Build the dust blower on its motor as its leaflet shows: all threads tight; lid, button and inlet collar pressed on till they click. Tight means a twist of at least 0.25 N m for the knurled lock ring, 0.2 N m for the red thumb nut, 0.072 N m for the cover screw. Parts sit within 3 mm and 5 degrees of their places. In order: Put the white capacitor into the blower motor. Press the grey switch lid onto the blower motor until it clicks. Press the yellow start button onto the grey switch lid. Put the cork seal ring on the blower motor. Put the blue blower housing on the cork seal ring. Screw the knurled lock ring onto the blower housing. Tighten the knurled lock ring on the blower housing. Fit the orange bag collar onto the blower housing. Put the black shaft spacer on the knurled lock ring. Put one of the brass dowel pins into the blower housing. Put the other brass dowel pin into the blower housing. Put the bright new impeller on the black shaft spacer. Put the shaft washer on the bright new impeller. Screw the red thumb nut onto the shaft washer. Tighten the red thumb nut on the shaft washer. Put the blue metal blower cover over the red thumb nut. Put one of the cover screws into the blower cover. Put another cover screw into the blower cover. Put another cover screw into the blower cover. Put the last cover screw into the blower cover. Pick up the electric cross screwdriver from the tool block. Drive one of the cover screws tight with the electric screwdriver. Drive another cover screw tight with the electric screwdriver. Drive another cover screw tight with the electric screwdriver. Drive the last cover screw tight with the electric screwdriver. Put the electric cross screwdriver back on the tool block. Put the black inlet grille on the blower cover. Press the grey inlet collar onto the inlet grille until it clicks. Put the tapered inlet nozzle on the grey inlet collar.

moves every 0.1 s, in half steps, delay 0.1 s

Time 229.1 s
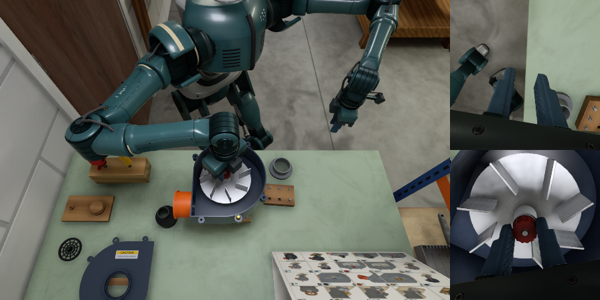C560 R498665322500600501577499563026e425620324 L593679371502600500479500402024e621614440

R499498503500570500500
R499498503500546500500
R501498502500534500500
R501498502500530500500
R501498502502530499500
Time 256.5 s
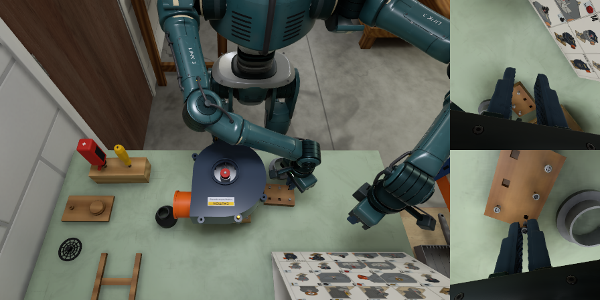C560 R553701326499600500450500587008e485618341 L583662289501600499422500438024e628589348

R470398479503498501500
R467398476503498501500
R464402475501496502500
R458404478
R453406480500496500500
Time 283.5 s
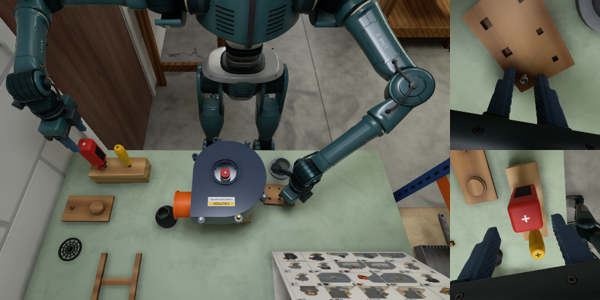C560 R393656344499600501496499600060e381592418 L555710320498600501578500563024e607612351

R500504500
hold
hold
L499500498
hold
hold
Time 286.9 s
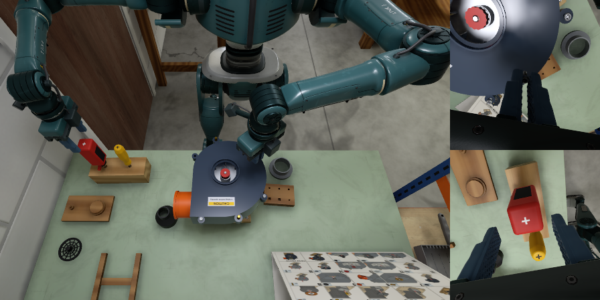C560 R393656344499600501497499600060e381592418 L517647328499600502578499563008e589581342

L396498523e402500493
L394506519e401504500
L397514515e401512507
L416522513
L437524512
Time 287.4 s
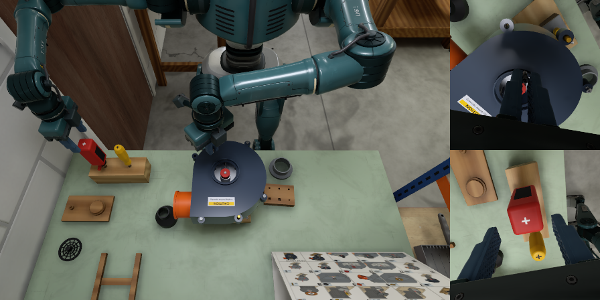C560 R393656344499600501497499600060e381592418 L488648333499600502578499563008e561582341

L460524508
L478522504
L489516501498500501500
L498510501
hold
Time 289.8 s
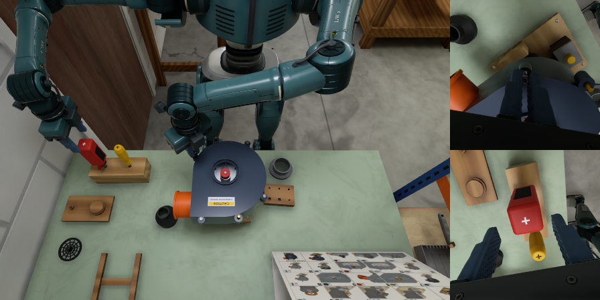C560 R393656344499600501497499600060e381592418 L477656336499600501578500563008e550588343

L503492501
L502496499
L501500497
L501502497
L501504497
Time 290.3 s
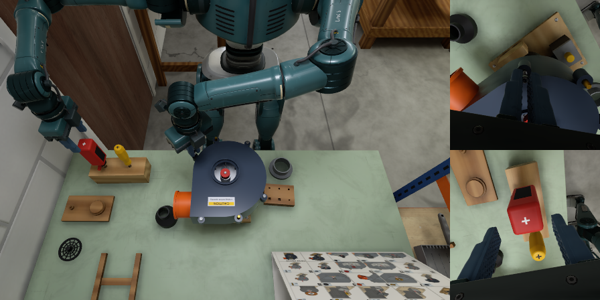C560 R393656344499600501497499600060e381592418 L478656336499600501578500563008e551587343

L501508497
L501512497
L502512499
L500512500
L500512500
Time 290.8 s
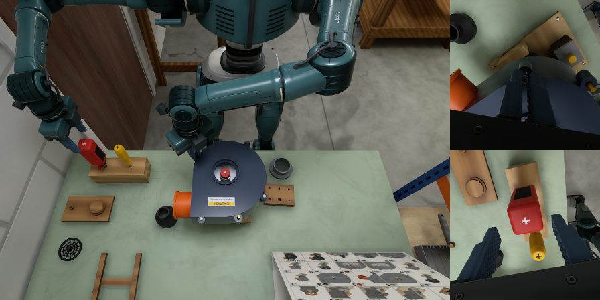C560 R393656344499600501497499600060e381592418 L478658336499600501578500563008e551589343

L500510500
L500508500
L500500500
hold
hold
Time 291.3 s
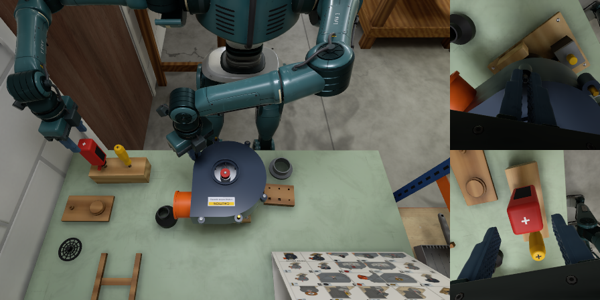C560 R393656344499600501497499600060e381592418 L478659336499600501578500563008e551590343

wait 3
R500508500 L502500499500500500515
R502520499 L502500499500500500510
R502534499
R500546500
R498560501
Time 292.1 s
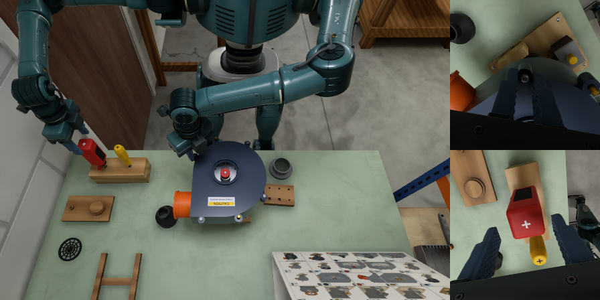C560 R393661344499600501497499600060e381592417 L478660336499600501578500563018e551590343

R499568503
R498564501 L498498501
R498552501 L497494499
R500536500 L499486498
R500522500 L502482499
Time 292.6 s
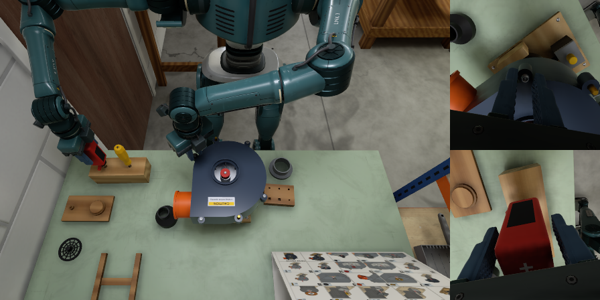C560 R393678344499600501497499600060e381593412 L478658335499600501578500563018e551589343

R500510500500502500500 L512476501
L525472501500500500540
L546472503500500500540
L569476505500500500540
L592482503500500500540
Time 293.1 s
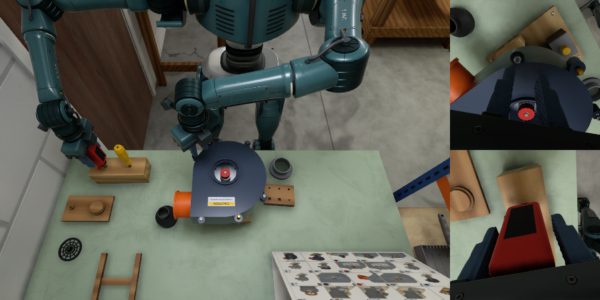C560 R393680344500600501498499600060e381593411 L483652336499600501578500563029e557585342

L612490503502500499540
L618496502502500499532
L616502503
L613506506
L610510508
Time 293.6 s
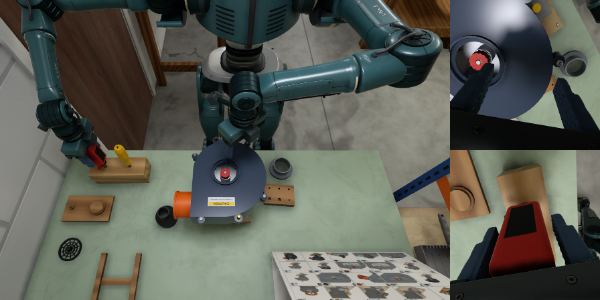C560 R393680344500600501498499600060e381593411 L513650337498600501578501563074e586581342

L598522507e590502531
L587540506e576510530
L572562503
L563580503
L553586504
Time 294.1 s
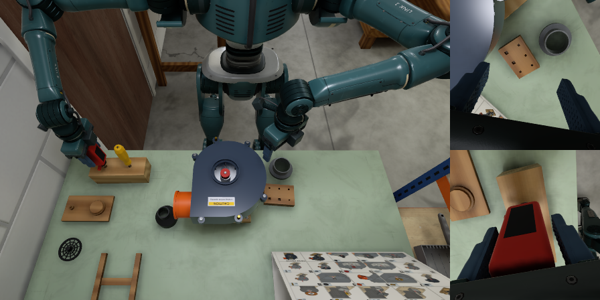C560 R393680344500600501498499600060e381593411 L538659338498600501578501563079e610584350

L542582505
L526562503
L512540503
L505524502
L501512502
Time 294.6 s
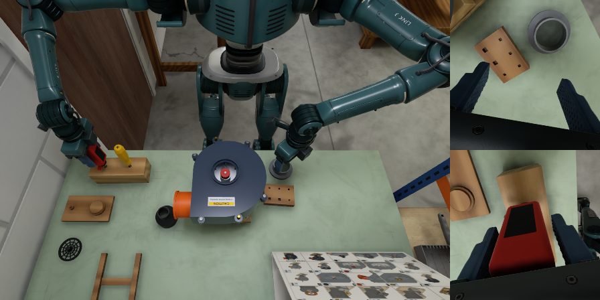C560 R393680344500600501498499600060e381593411 L548678339499600502578500563079e616594353

hold
hold
hold
R500500500500500500469
L500500500
hold
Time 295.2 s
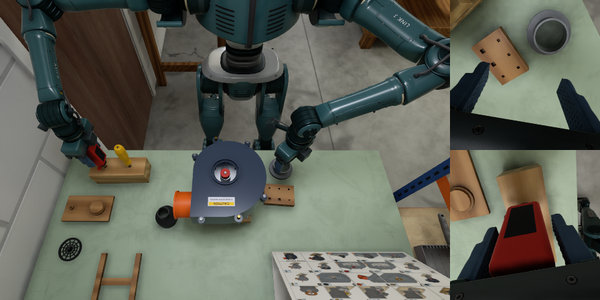C560 R393680344499600501498499600057e381593411 L548679339499600502578500563079e616595353

hold
R499500498
hold
R499496498
R500492500
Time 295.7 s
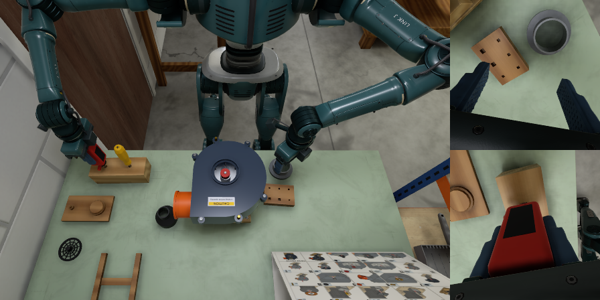C560 R393680344500600501498499600042e381593411 L548679339499600502578500563079e616595353

R502480499
R502468499
R502458499
R502446499
R502440499
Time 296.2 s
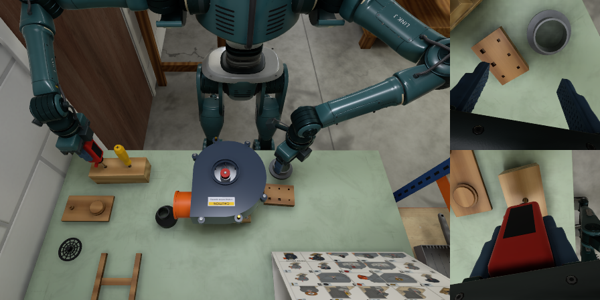C560 R393673344499600501498499600042e381593414 L548679339499600502578500563079e616595353

R503440501
R504440500
R510436498
R518428496
R524422495
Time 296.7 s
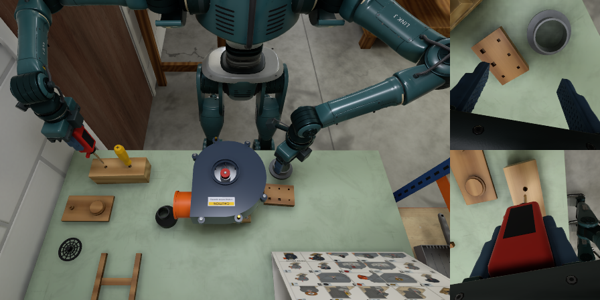C560 R395655344499600501498499600042e381591417 L548679339499600502578500563079e616595353

R535416495
R544412495
R553412495
R561420493
R570432494
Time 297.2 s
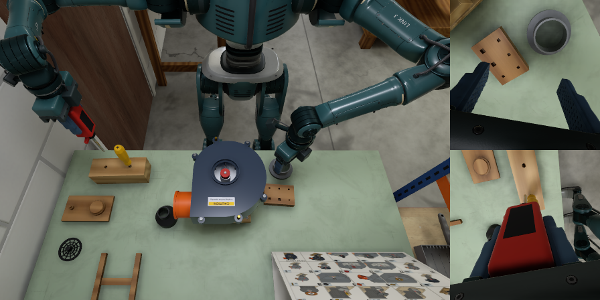C560 R406632343499600501498499600042e381590413 L548679339499600502578500563079e616595353

R578446492e507480450 Le502500499
R587464488e512476441
R599478484e518478430
R603484485e524476425
R601482484
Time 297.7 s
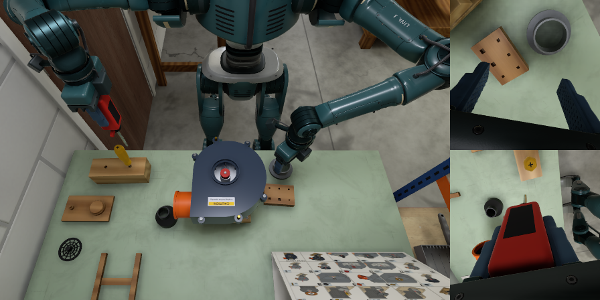C560 R431621339499600501498499600042e384585397 L548679339499600502578500563079e616595353

R601480484
R600482486
R602486487
R603490489
R595496491e558474435
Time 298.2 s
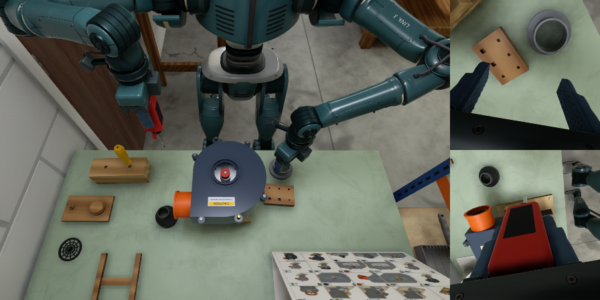C560 R459617335499600501498499600042e395578375 L548679339499600502578500563079e616595353

R582504490
R561510493
R539514499
R521514501
R507510501
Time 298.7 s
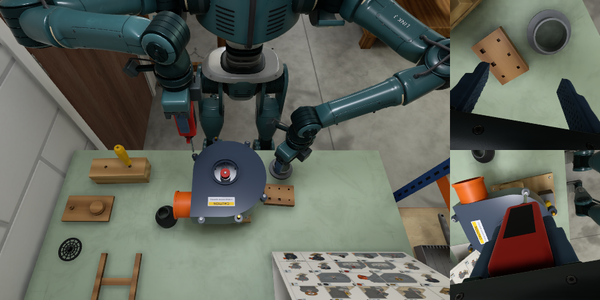C560 R476620334499600501498499600042e408575362 L548679339499600502578500563079e616595353

R500504500
hold
hold
hold
R500504500
R503512501
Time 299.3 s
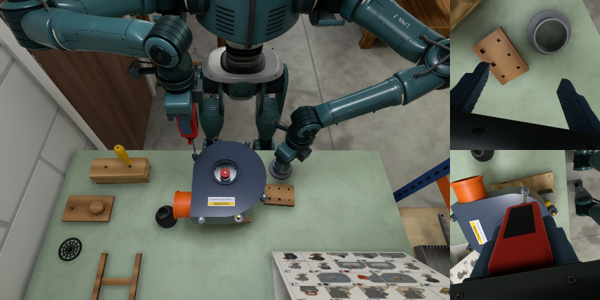C560 R477621334500600501498499600042e408575361 L548679339499600502578500563079e616595353

R503516501
R500518500
R500518500
hold
R500514500
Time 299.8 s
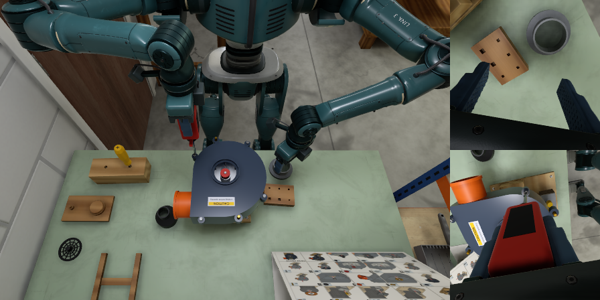C560 R477623334499600500498500600042e408577361 L548679340499600501578500563079e616595353

R500512500
hold
R504510500
R503510496497502495500
hold
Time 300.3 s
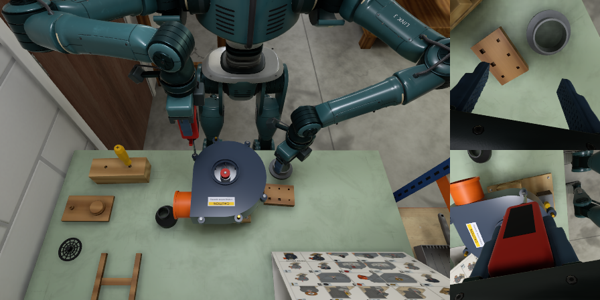C560 R477623334499600502498498600042e409577360 L548679340499600501578500563079e616595353

hold
hold
hold
R504510500
hold
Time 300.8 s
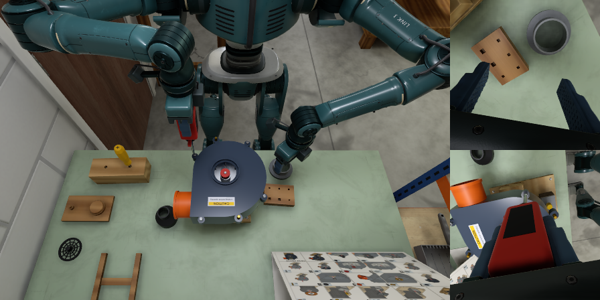C560 R476623334498600501499499600042e409577361 L548679340499600501578500563079e616595353

hold
hold
hold
hold
hold
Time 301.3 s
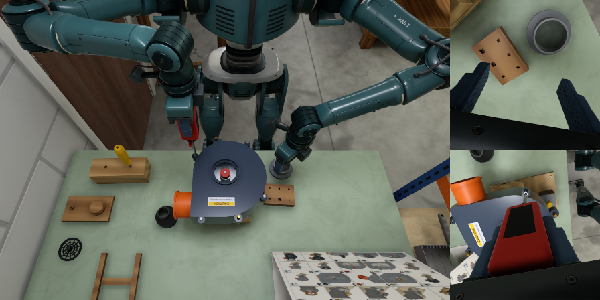C560 R477624333499600500499500600042e408577361 L548679339499600501578500563079e616595353

R503510501
hold
hold
hold
R501510497
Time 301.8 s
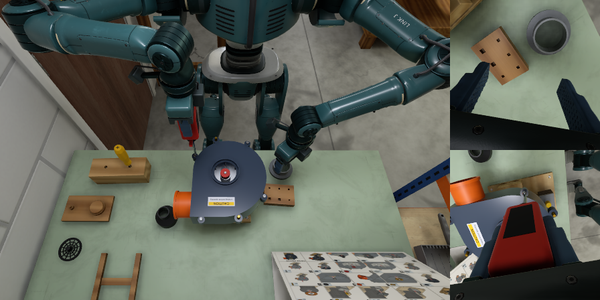C560 R477624334499600501499499600042e408577361 L548679340499600501578500563079e616595353

R502510499502502499500
hold
hold
R503510496
hold
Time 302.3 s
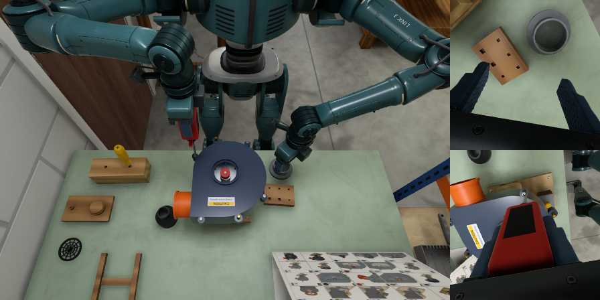C560 R477624334499600502500498600042e409577360 L548679340499600501578500563079e616595353

hold
R500510500
hold
hold
R502508499
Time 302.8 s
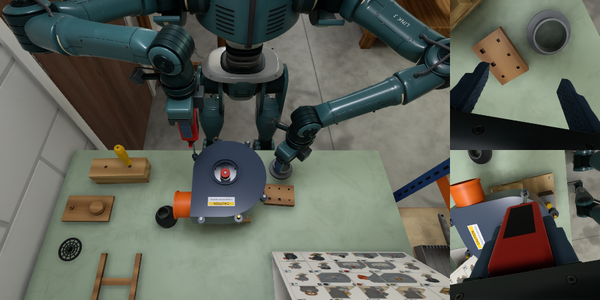C560 R477625334499600502500498600042e409577360 L548679340499600501578500563079e616595353

hold
R502508499
hold
R502510499
hold
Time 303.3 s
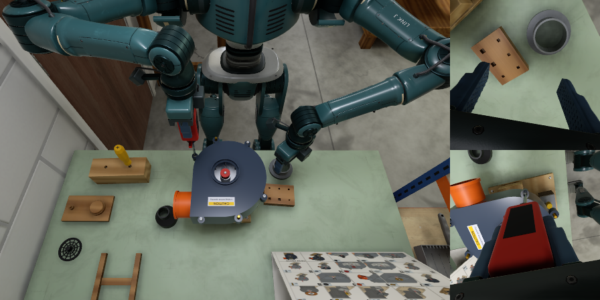C560 R477625334499600502500498600042e409577360 L548679340499600501578500563079e616595353

hold
R500498500500500500500
R499500498
hold
hold
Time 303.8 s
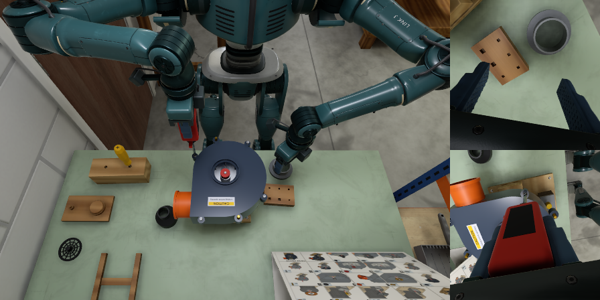C560 R477625333499600502499498600042e409577360 L548679339499600502578500563079e616595353

hold
R500496500
R501492502
R500486500
R500480500
R508478503
R520480504
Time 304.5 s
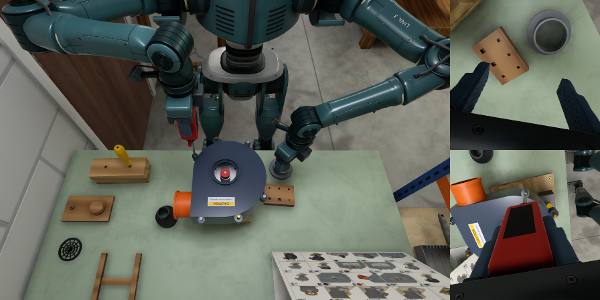C560 R477623334499600501499499600042e409576361 L548679339499600502578500563079e616595353

R539484508
R557488513
R578490521
R592494527
R594496526
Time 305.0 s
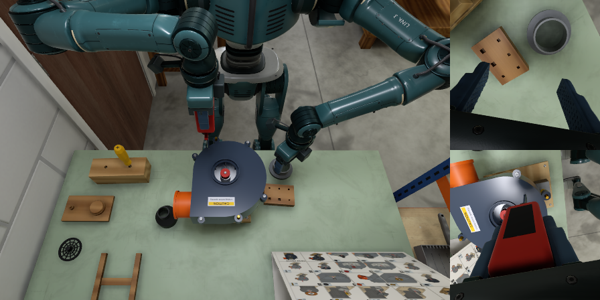C560 R489619336498600502499498600042e419573354 L548679339499600502578500563079e616595353

R586496523499500498500e573482472
R574498521e566482480
R562502519
R544510514
R526514508
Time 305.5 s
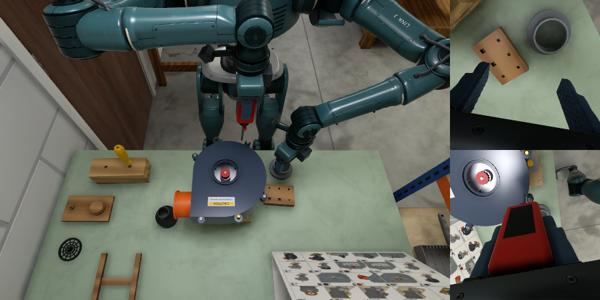C560 R512619343499600501499499600042e438569346 L548679339499600502578500563079e616595353

R511510504
R502504504
R499502503
hold
hold
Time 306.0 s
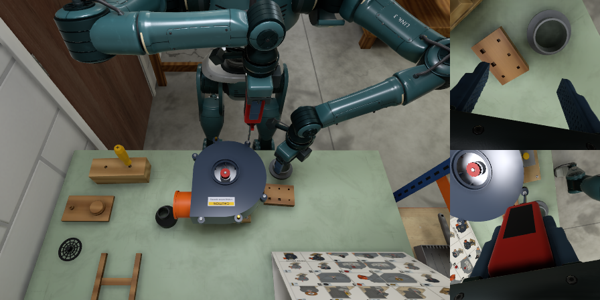C560 R515622344499600501499499600042e442570345 L548679339499600502578500563079e616595353

hold
R500502500
R502510499
R502516499
R500518500
R502518499
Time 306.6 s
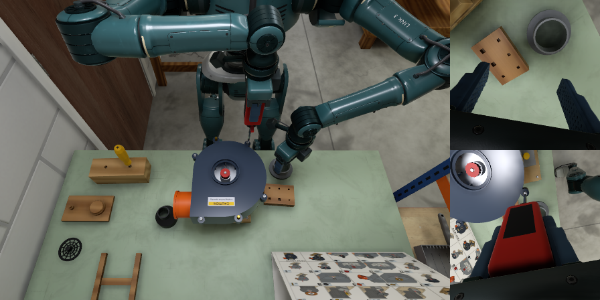C560 R515624344498600501499499600042e442571345 L548679339499600502578500563079e616595353

hold
R502514499
R502512499
hold
R500510500
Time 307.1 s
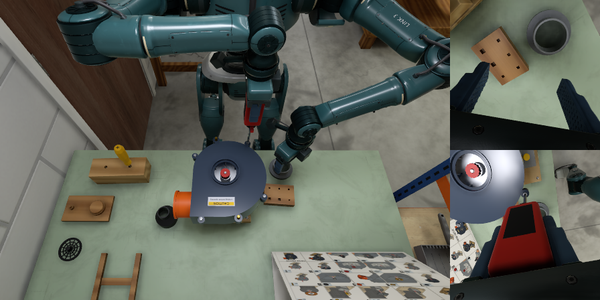C560 R515624344498600501499499600042e442571345 L548679340499600501578500563079e616595353

hold
hold
R502510499
hold
R502512499
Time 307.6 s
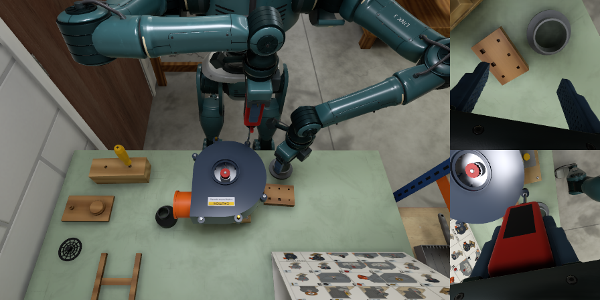C560 R515624344498600501499499600042e442571345 L548679340499600501578500563079e616595353

hold
hold
hold
hold
hold
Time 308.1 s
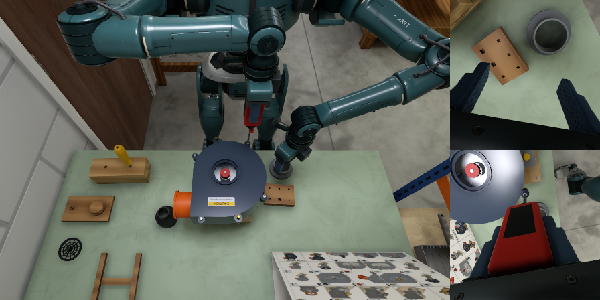C560 R515624344498600501499499600042e442571345 L548679340499600501578500563079e616595353

hold
R500510500499502498500
hold
R502510499
R502512499
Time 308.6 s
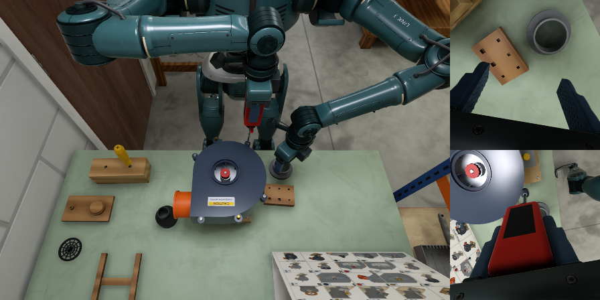C560 R515624344498600501499499600042e442571345 L548679340499600501578500563079e616595353

hold
hold
hold
hold
hold
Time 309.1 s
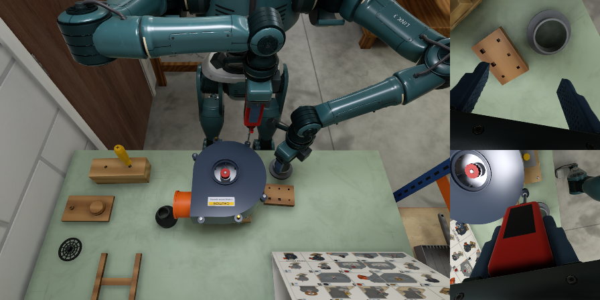C560 R515624344498600501500499600042e442571345 L548679340499600501578500563079e616595353

hold
hold
hold
hold
R502512499
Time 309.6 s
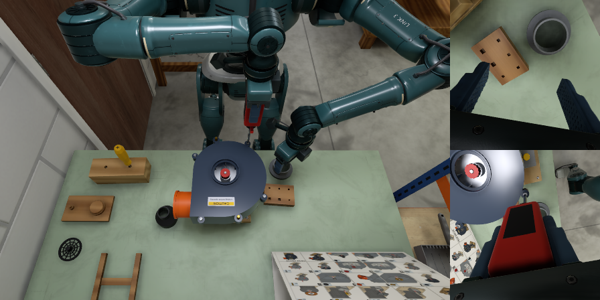C560 R515624344498600501500499600042e442571345 L548679340499600501578500563079e616595353

hold
hold
hold
R499510498501502497500
hold
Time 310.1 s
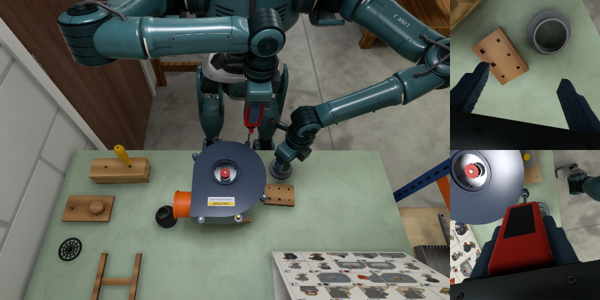C560 R515625344498600501499499600042e442571345 L548679340499600501578500563079e616595353

hold
R500498500500500500500
hold
hold
hold
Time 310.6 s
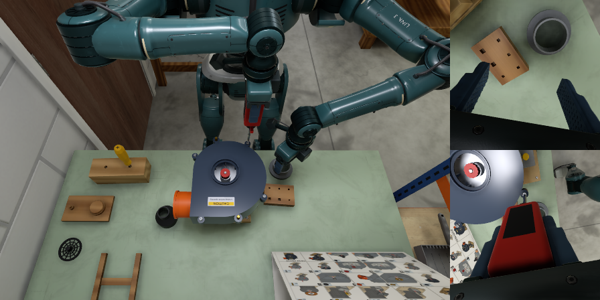C560 R515625344499600502499498600042e442572345 L548679339499600502578500563079e616595353

hold
R501498497
R501496497
R500490500
R500484500
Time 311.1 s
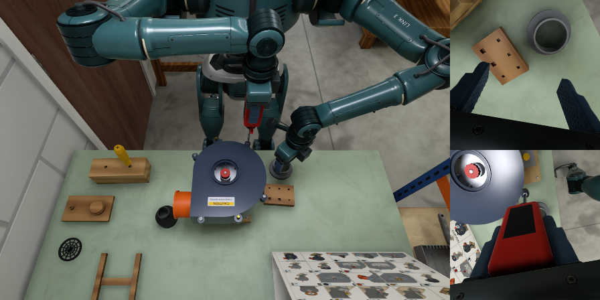C560 R515624344498600502500498600042e442572345 L548679339499600502578500563079e616595353

R500480496
R501480488
R504480476
R509482458
R512486441
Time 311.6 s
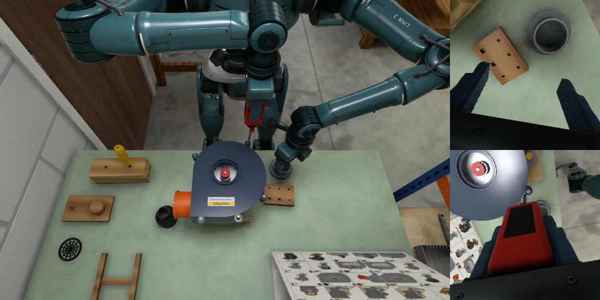C560 R516620341499600501500499600042e442570345 L548679339499600502578500563079e616595353

R512492428
R515494420499498498500
R520496415
R520498415
R518500421
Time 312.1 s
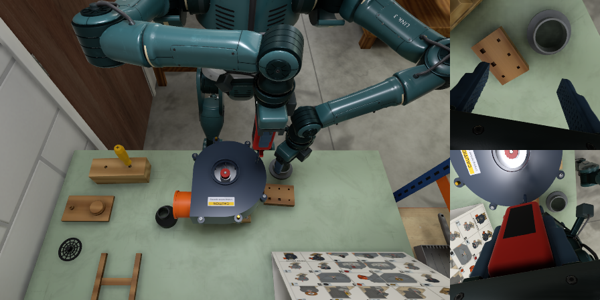C560 R520618321499600502499498600042e450571343 L548679339499600502578500563079e616595353

R517506432
R513512448497498499500
R508512465
R505510478
R504508489
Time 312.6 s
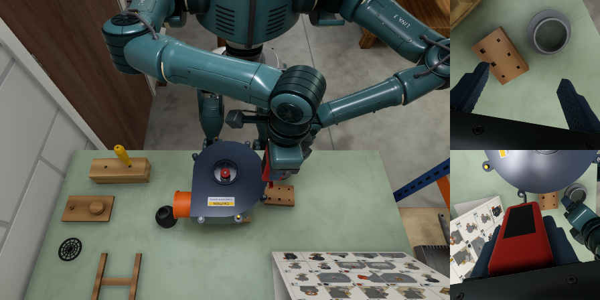C560 R523620304499600501498499600042e460574342 L548679339499600502578500563079e616595353

R501506497
hold
hold
hold
R503502501
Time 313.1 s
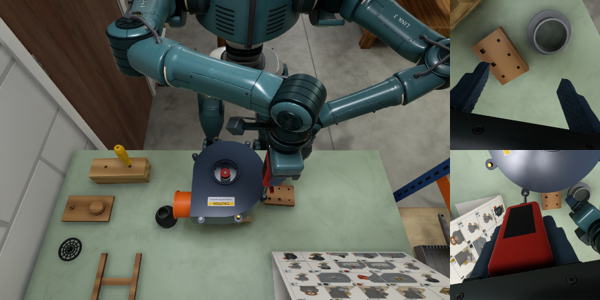C560 R524622303499600501498499600042e461575342 L548679339499600502578500563079e616595353

R505510502
R504518503
R501518502
R503518501
hold
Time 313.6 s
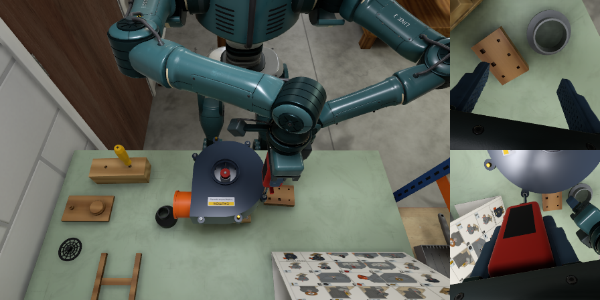C560 R524624303499600500498500600042e461576342 L548679340499600501578500563079e616595353

R502516499
R502514499
hold
hold
R504512498502502499500
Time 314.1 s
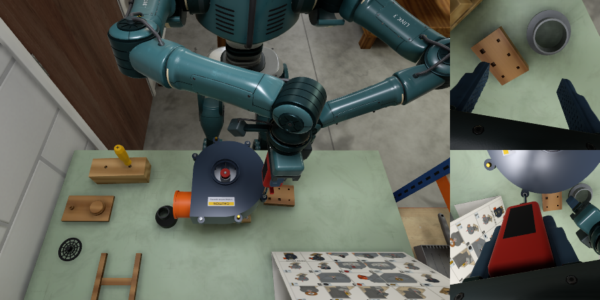C560 R524624303499600500498500600042e461576342 L548679340499600501578500563079e616595353

hold
hold
R502514499
hold
R502512499
